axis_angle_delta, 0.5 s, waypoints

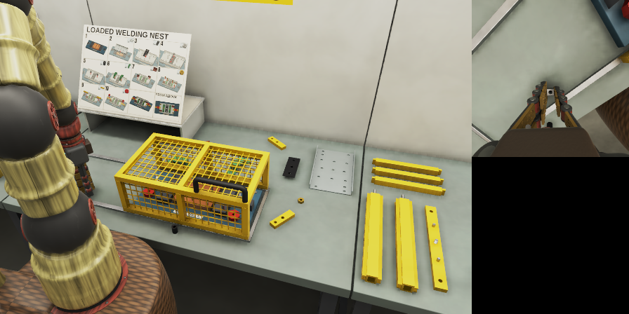R 358 223 840, 0 0 -100, -65 -76 0, 15. Camera -364 -461 1603, 77 22 -60, 25 -97 -2

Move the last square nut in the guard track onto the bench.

position: -1.1 -11.3 14.4; rotation: 0.76 -0.63 -0.15 0.2; gripper: 0.8
